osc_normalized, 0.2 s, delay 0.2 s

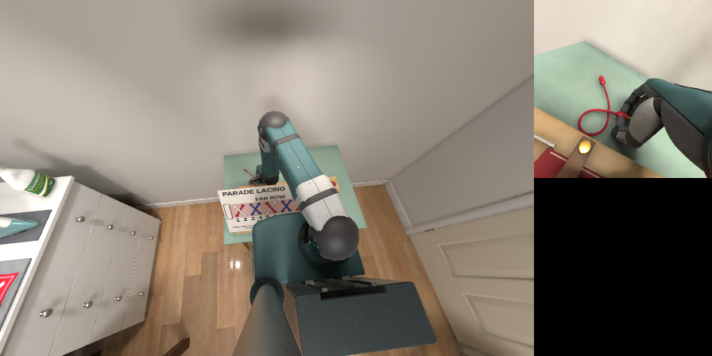R 504 175 -4, 0 26 -97, 100 -1 0, 3, tips 18 32 107, 19 58 108, 6 44 74. Base. Head -6 63. Camera 2 167 965, 45 -4 -89, -10 -100 0

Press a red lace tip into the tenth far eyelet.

[0.000, 0.000, 0.000, 0.000, 0.000, 0.000, 1.00, 0.006, 0.034, -0.011, 0.007, -0.033, -0.016, 0.007, 0.000, -0.017, 0.000, 0.000, 0.000, 0.000, 0.000]
